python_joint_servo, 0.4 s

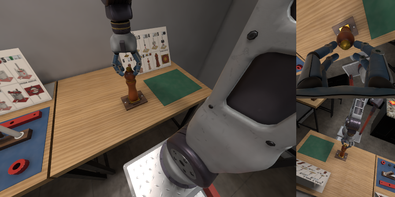R joints -7 -2 119 0 62 120, 678 47 231, 0 0 -100, -40 -92 0, 40, tips 19 -28 147, 18 28 147, -18 28 146, -18 -27 147. Torso joints 355. Camera 299 153 483, 57 -31 -76, -48 -88 0
arm.servo_j([-0.123, -0.029, 2.079, 0.000, 1.089, 2.102])
arm.gripper.move(0.040)
arm.move_thumb(0.019, -0.028, 0.147)
arm.move_index(0.018, 0.028, 0.147)
arm.move_middle(-0.018, 0.028, 0.146)
arm.move_ring(-0.018, -0.027, 0.147)
torso.move(0.355)

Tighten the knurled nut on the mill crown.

arm.servo_j([-0.093, -0.034, 2.085, 0.003, 1.089, 1.425])
arm.gripper.move(0.039)
